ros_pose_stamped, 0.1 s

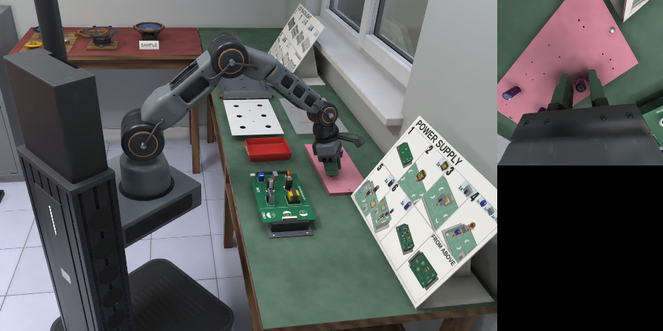R 507 -349 39, 11 -30 -95, -93 -36 0, 28. Base. Camera -571 -924 790, 64 55 -53, 67 -74 5
pose: {position: {x: 0.5068, y: -0.3486, z: 0.0390}, orientation: {x: 0.813, y: -0.560, z: 0.132, w: 0.093}}
gripper: {position: 0.0283}
base: {forward: 0.0000, left: 0.0000, turn_left: 0.000}

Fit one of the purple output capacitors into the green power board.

gripper: {position: 0.0003}
